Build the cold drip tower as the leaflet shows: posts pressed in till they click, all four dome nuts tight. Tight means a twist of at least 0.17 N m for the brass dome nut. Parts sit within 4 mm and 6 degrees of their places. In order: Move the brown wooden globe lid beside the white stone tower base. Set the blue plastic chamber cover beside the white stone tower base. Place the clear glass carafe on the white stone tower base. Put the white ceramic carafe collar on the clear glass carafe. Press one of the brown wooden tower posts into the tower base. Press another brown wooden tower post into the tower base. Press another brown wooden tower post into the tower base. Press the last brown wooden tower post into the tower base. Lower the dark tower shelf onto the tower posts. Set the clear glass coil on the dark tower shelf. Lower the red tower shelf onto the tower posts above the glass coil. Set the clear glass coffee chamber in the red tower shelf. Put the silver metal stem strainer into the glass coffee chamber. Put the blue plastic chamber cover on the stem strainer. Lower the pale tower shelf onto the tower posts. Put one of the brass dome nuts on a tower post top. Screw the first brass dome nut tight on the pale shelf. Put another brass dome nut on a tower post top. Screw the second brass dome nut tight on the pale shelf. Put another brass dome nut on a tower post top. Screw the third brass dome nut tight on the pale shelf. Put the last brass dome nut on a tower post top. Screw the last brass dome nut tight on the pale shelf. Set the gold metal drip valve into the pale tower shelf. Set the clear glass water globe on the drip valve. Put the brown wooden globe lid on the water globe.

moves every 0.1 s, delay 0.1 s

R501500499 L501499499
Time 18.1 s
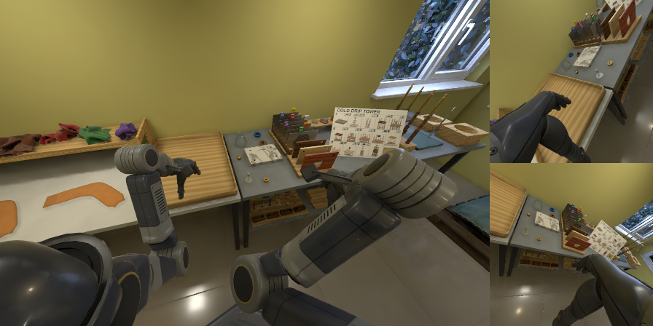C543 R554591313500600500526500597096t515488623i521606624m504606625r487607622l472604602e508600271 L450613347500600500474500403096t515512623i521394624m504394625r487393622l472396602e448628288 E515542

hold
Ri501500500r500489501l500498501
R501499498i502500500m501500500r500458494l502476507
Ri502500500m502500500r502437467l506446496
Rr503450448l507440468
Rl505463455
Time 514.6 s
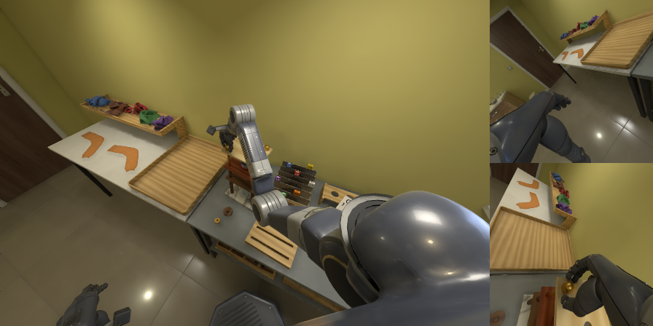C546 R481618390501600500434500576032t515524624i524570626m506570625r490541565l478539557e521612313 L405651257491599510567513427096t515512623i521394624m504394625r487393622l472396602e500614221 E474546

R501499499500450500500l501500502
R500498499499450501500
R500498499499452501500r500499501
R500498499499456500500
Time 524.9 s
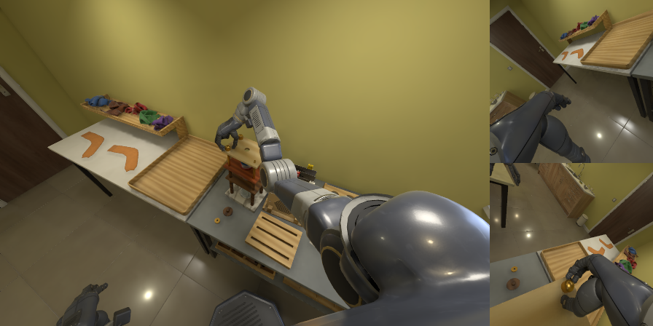C546 R481618390500600501403500478031t515524624i524570625m506569625r490540566l479539559e525588330 L405651256491599510567513427096t515512623i521394624m504394625r487393622l472396602e500614220 E474546

R500498498500497500500
hold
hold
R500500499500501500500i500499500m500499500
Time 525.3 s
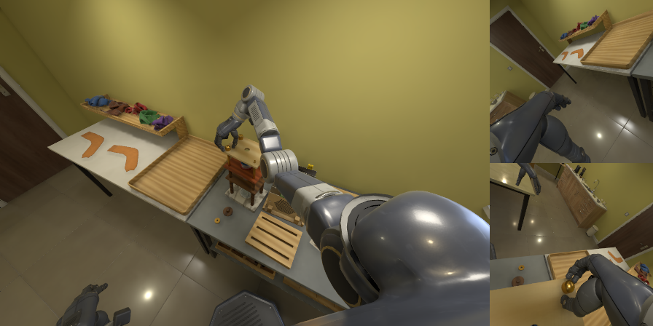C546 R481618390500600500404500472031t515524624i524570625m506569625r490540566l479539559e525587331 L406651256491599510567513427096t515512623i521394624m504394625r487393622l472396602e500614220 E474546

R500500499500502500500t500509500i500491500m500491500
R500499499500503500500t500512500i500488500m500488500
R500499498500504500500t500506500i500494500m500496500
R501499498500508500500t501504498i499498498m500500498r500500499l500500499
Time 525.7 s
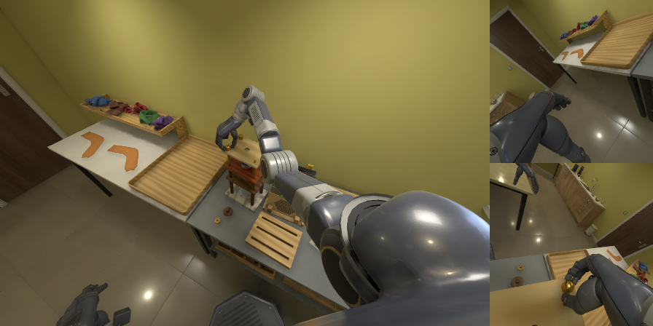C546 R481618390500600500403500475018t515530625i525564626m506562626r490540566l479539559e525589330 L406651256491599510567513427096t515512623i521394624m504394625r487393622l472396602e501614220 E474546

R501500499500523500500t502514494i498494496m500496496r500500497l500500497
R501500499501537499500t503523490i497489495m500491494
R500499498501545500500t503524491i497487496m500491496r500500497l501500497
R500498498500548500500t504523490i497486495m499490496r500500497l501501498
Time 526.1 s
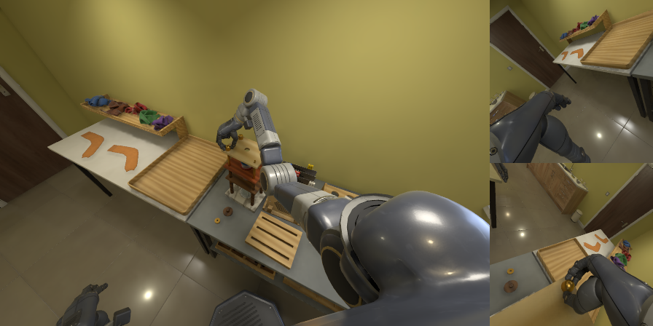C546 R481619390501600500401500516015t514533623i524564625m506561623r491540563l479539557e525603322 L405651256491599510567513427096t515512623i521394624m504394625r487393622l472396602e500614220 E474546

R500498498500549500500t504525490i498484495m499489496l501501498
R499498499500547500500r500500497l500500498
R499498499500532500500l500500498
Rt505526489r499500497l500500498
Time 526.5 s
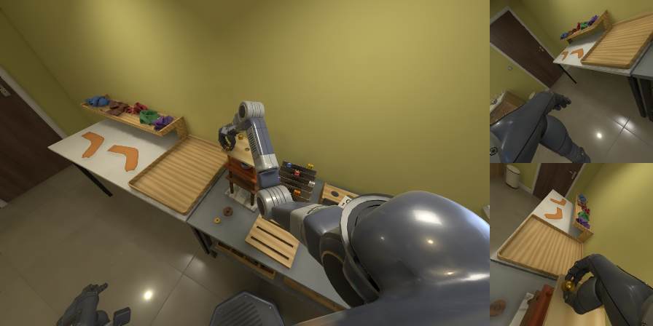C546 R482619390500600500435500576014t514533623i524563625m505560624r491540560l479540554e522612313 L405651257491599510567513427096t515512623i521394624m504394625r487393622l472396602e500614221 E474546

hold
R500498499500500500500r500501498l500501498
hold
R500498499500501500500t505524491i497486496m500492497r500501499l500501499
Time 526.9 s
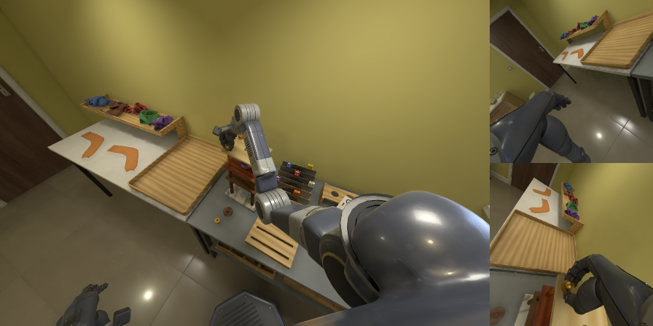C546 R481619390500600500439500579014t514533623i525563625m505560624r490540557l479541552e522613313 L405651256491599510567513427096t515512623i521394624m504394625r487393622l472396602e500614221 E474546

R499498499500511499500t505521492i497488496m500494497r499501499
R499499499500524499500t505524491i497486496m500492497
R499499499500531500500t505527489i497485495m500491496r500502499
R499499499500532500500
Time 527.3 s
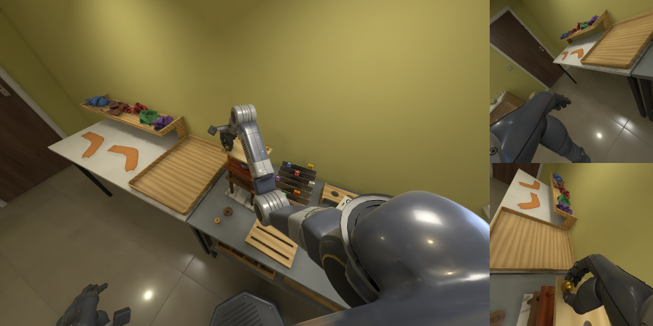C546 R481619390500600500460500592015t514532623i524563625m505560624r490541556l478541551e519614311 L405651257491599510567513427096t515512623i521394624m504394625r487393622l472396602e500614221 E474546

R499499500501522500500
hold
R500498500500502499500
hold
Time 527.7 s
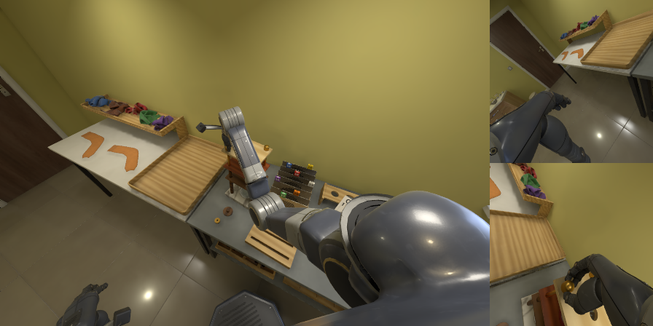C546 R481619390500600501485499599014t513532623i524563625m505560624r490543556l478541551e517614310 L405651257491599510567513427096t515512623i521394624m504394625r487393622l472396602e500614221 E474546

hold
R500499500500516500500
R500499500500530500500
R499498500500523500500
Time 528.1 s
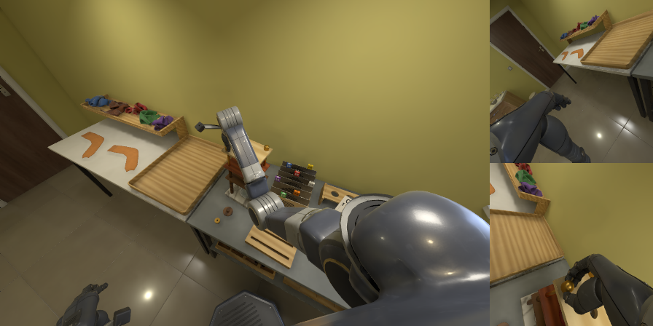C546 R481619390500600500501500600014t514532623i524562625m505560624r490543556l478541551e514612310 L405651257491599510567513427096t515512623i521394624m504394625r487393622l472396602e500614221 E474546

hold
hold
Rt508528489m500492497
R500499500500503500500
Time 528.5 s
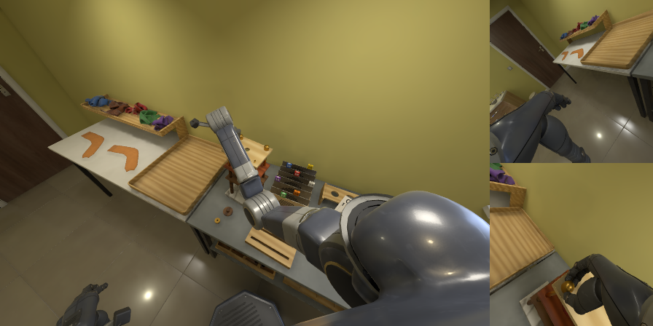C546 R481619390500600500515500599014t513532623i524562625m505560624r490543556l478541551e513612310 L405651257491599510567513427096t515512623i521394624m504394625r487393622l472396602e500614221 E474546

R500499500500517500500
R500499500500529500500
R500499500500521500500
R500499500500508500500
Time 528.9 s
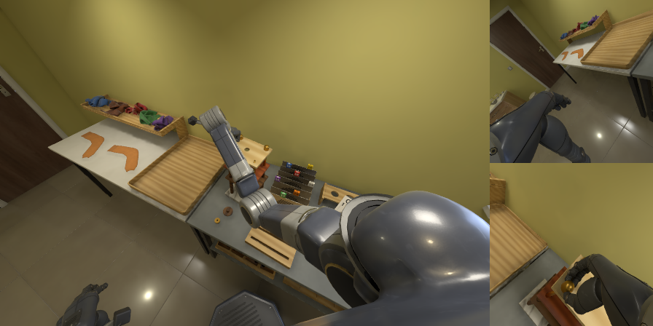C546 R481619390500600501540499592014t513532624i524562625m505560624r490543556l478541551e509608311 L405651257491599510567513427096t515512623i521394624m504394625r487393622l472396602e500614221 E474546

hold
R501499500
R501499500500503500500
R501499500500517500500
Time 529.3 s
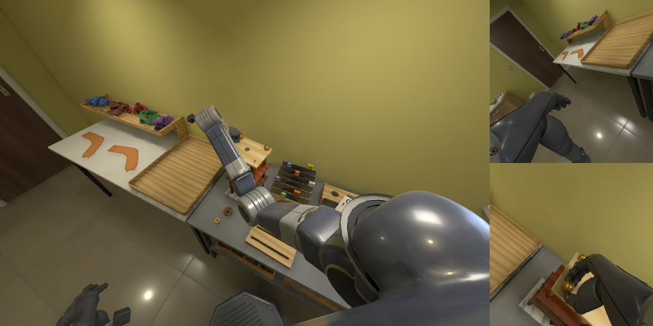C546 R481619390500600501544499590014t513532623i524562625m505560624r490543556l478541551e509608311 L405651257491599510567513427096t515512623i521394624m504394625r487393622l472396602e500614221 E474546

R500499500500529500500t509528488
R500499500500522500500
hold
hold
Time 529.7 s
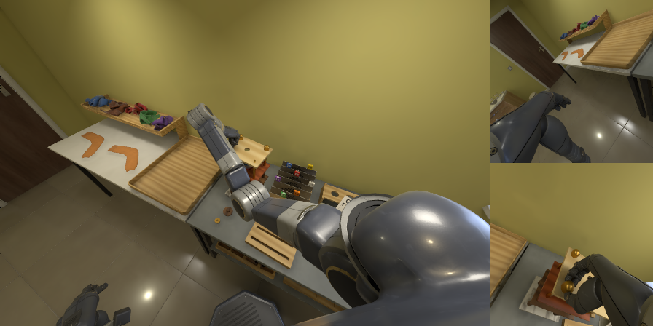C546 R481619390500600501568499574014t511532623i524562625m505560624r490543556l478541551e505602313 L406651257491599510567513427096t515512623i521394624m504394625r487393622l472396602e501614221 E474546

hold
R501499500499517500500t512528488i497486494
R501499500499531500500
R500498500500523500500
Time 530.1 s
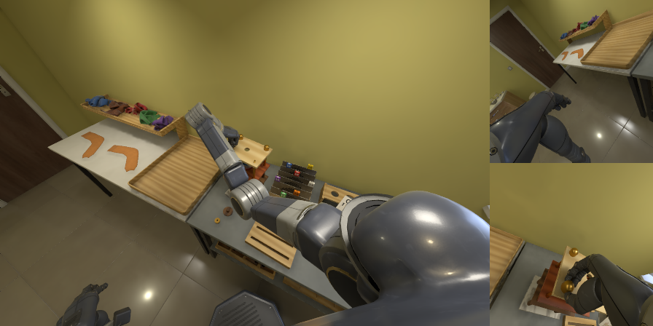C546 R481619390500600500579500561013t511533623i524562625m505559624r490543556l478541551e501596315 L405651257491599510567513427096t515512623i521394624m504394625r487393622l472396602e500614221 E474546

R501498500
hold
Rt515527488i497484494
R501498501500502500500
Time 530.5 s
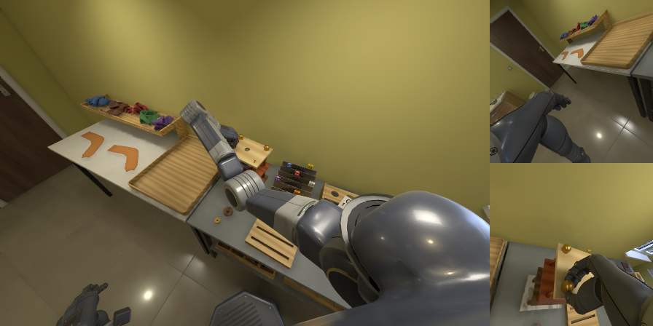C546 R481619390500600500586500551013t510533623i524563625m505559624r490543556l479542551e500594315 L406651257491599510567513427096t515512623i521394624m504394625r487393622l472396602e501614221 E474546

R501498501500506500500
R501498500500510500500
R501498501500508500500
hold
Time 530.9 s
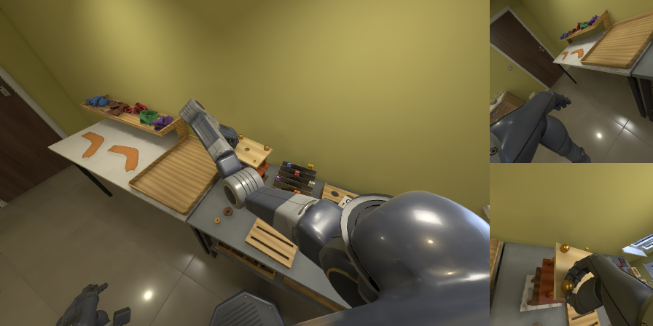C546 R481619390501600500590499543012t511533623i524563625m505558624r490543556l479542551e499591316 L406651257491599510567513427096t515512623i521394624m504394625r487393622l472396602e501614221 E474546

Rt516527488i497483494m500494497
hold
R502498501500499500500
R502498501500491500500
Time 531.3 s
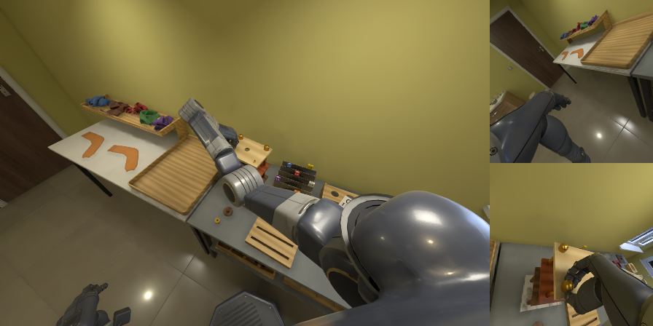C546 R481619390501600500591499542012t512534623i525563625m505558624r490543556l479542551e499591316 L406651257491599510567513427096t515512623i521394624m504394625r487393622l472396602e500614221 E474546

R501498501500485500500
R501498501500489500500t515527488i495482493m500496499
hold
hold
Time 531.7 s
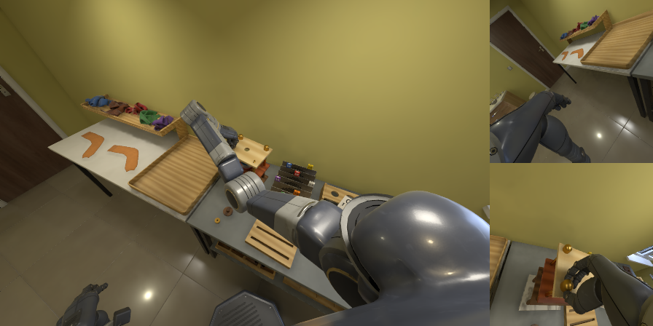C546 R481619390501600500583499556012t515533623i524564625m505557623r490543556l479542551e501596315 L405651257491599510567513427096t515512623i521394624m504394625r487393622l472396602e500614221 E474546

R500500499500500500500
hold
hold
hold
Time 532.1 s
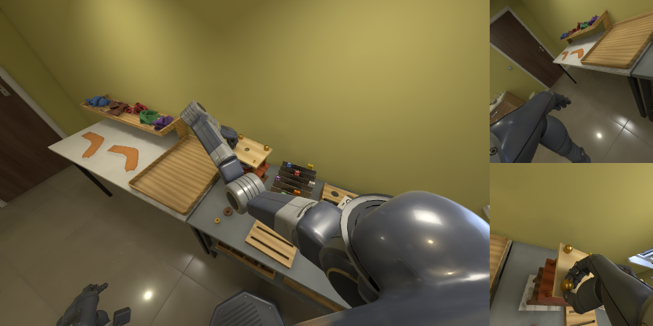C546 R481619389501600500583499556012t515533623i524564625m505557624r490543556l479542551e501596314 L405651257491599510567513427096t515512623i521394624m504394625r487393622l472396602e500614221 E474546

Rt511523491i497483494m500498499
R501499501t505510497i499493498m500499499
R501498502t500499500i500501500m500501500
Rt500498500i500502500m500502500
Rt501498500i500503500m500503500
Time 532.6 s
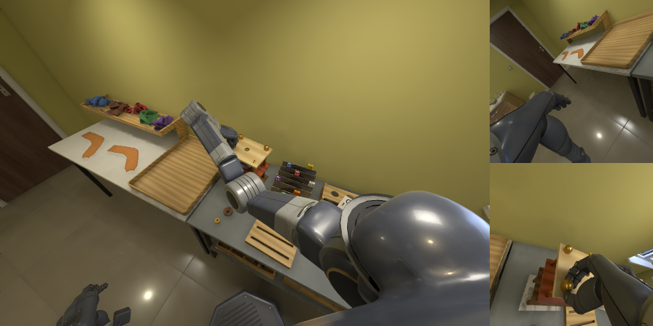C546 R481618390501600500583499556017t514530624i524566625m505559624r490543556l479542551e501596315 L405651257491599510567513427096t515512623i521394624m504394625r487393622l472396602e500614221 E474546

R501499501500500501500t501498500i500504500m500504500
Rt502493500i500507500m500511501r500499504l500500502
R501500499500500500500t502492500i500503500m501512501l500499503
Rm501508501r500498507l500498506
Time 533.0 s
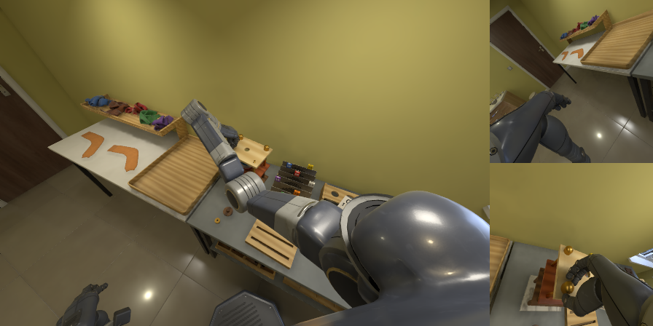C546 R481618390500600500583500556032t515524624i524572625m505569625r490542559l478541553e501596315 L406651256491599510567513427096t515512623i521394624m504394625r487393622l472396602e501614220 E474546

Rt500498500
R501499498t500500501m501500500r499501503l500500503
Rr500500502l500500502
R501497499r500500502
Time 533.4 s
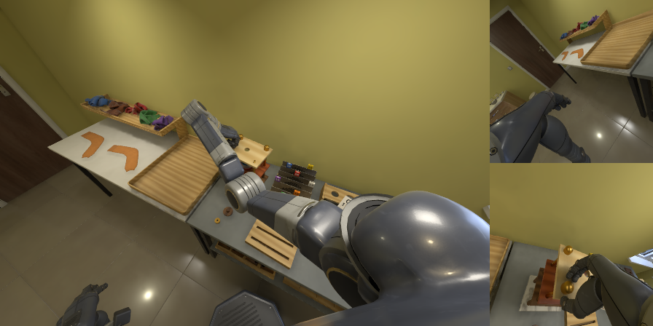C546 R481618390500600500583500556035t515521624i524571625m506572625r490542564l478540558e501596315 L406651256491599510567513427096t515512623i521394624m504394625r487393622l472396602e501614221 E474546

R504487499t500501500
R509476499r500499501l501500501
R515478499500492500500r500499501
R519488498500481500500
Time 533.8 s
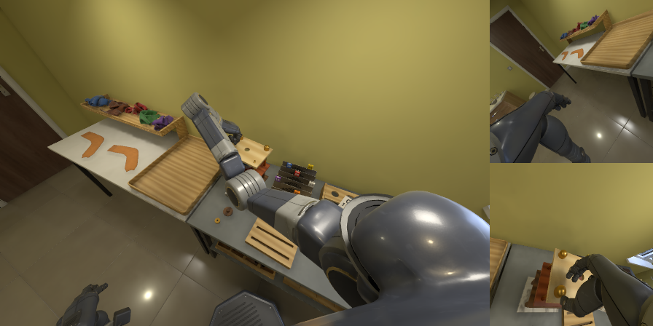C546 R485611390500600500580500560034t515522625i524571625m507572625r490540566l479540559e503596316 L406651256491599510567513427096t515512623i521394624m504394625r487393622l472396602e501614220 E474546

R522496498500475500500
R521498499500474500500
R521499499500474500500
R521499499500474500500
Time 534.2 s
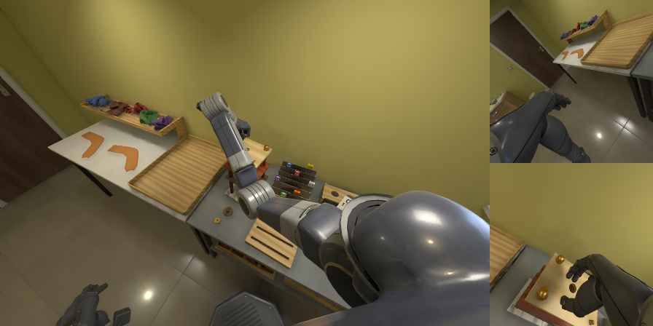C546 R494610390500600500551500586034t515522625i524571625m507572625r490540566l479540559e511607313 L405651256491599510567513427096t515512623i521394624m504394625r487393622l472396602e500614221 E474546

R521500499500474499500
R520500499500474499500
R520500499500474500500
R521500499500473500500
